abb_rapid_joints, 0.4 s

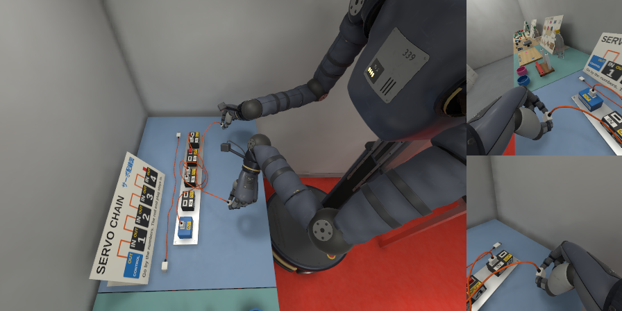R joints 2 12 -22 100 -32 -91 112, 480 -269 866, 36 -1 -93, 9 -99 5, 7, tips 15 31 124, 15 60 126, 6 45 64, -10 42 57, -21 42 52. L joints 41 14 -83 87 10 -112 160, 480 103 866, 36 1 -93, -10 -99 -5, 6, tips 15 -32 125, 15 -61 126, 6 -45 64, -10 -42 57, -22 -41 52. Torso joints 839. Base. Camera 517 409 1560, -7 -59 -81, -100 9 2
T_ROB_R: MoveAbsJ [2.1,12.0,-22.3,100.2,-32.1,-91.3,111.6], vmax, fine, tool0;
T_ROB_R: g_MoveTo 6.7;
T_ROB_R: Set_thumb [15.2,31.0,124.2];
T_ROB_R: Set_index [15.4,60.5,126.3];
T_ROB_R: Set_middle [6.2,44.9,64.3];
T_ROB_R: Set_ring [-9.8,42.4,57.3];
T_ROB_R: Set_little [-21.4,41.8,51.5];
T_ROB_L: MoveAbsJ [41.2,14.3,-83.2,87.0,10.2,-112.1,160.3], vmax, fine, tool0;
T_ROB_L: g_MoveTo 6.3;
T_ROB_L: Set_thumb [15.0,-31.6,124.6];
T_ROB_L: Set_index [15.4,-61.0,125.8];
T_ROB_L: Set_middle [6.1,-44.7,63.7];
T_ROB_L: Set_ring [-10.2,-42.4,57.0];
T_ROB_L: Set_little [-22.1,-41.1,51.9];
Set_torso [839.0];
Set_base [0.0,0.0,0.0];

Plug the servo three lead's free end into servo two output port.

T_ROB_R: MoveAbsJ [3.5,12.1,-22.8,99.7,-30.2,-93.1,117.7], vmax, fine, tool0;
T_ROB_R: g_MoveTo 0.0;
T_ROB_R: Set_thumb [15.9,39.2,122.3];
T_ROB_R: Set_index [16.5,51.7,123.3];
T_ROB_R: Set_middle [6.1,45.0,64.5];
T_ROB_R: Set_ring [-9.9,42.4,57.4];
T_ROB_R: Set_little [-21.4,41.2,51.6];
T_ROB_L: MoveAbsJ [40.5,11.8,-80.9,84.6,9.4,-112.1,164.8], vmax, fine, tool0;
T_ROB_L: g_MoveTo 0.0;
T_ROB_L: Set_thumb [16.0,-40.0,122.5];
T_ROB_L: Set_index [16.8,-51.9,123.5];
T_ROB_L: Set_middle [6.0,-45.0,63.1];
T_ROB_L: Set_ring [-10.5,-42.2,56.1];
T_ROB_L: Set_little [-21.8,-41.0,52.0];
